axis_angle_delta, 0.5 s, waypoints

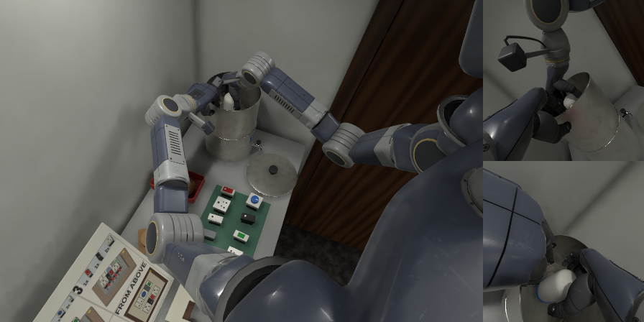R 646 -212 941, -1 0 -100, 97 -25 -1, 78, tips 15 0 124, 21 93 125, 4 93 126, -13 94 121, -28 95 107. L 627 -128 970, 16 -43 -89, -28 84 -46, 0, tips 15 -38 124, 21 -52 125, 4 -55 125, -12 -66 121, -27 -79 109. Base. Camera 100 284 1638, 40 -43 -81, -64 -76 9

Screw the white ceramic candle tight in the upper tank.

right position: -0.4 0.1 0.1; rotation: 0.02 0.00 1.00 32.0; thumb: 0.0 -0.1 0.0; index: 0.0 0.0 0.0; middle: 0.0 0.0 0.0; ring: 0.0 0.1 0.0; little: 0.1 0.0 0.0
left position: 0.0 0.0 0.0; rotation: -0.82 0.43 0.37 0.9; gripper: 0.0; thumb: 1.4 -2.7 -1.3; index: -0.1 1.3 -0.6; middle: 0.1 1.0 -0.6; ring: 0.0 0.3 -0.1; little: -0.1 0.2 0.0
base: 0.0 0.0 0.0
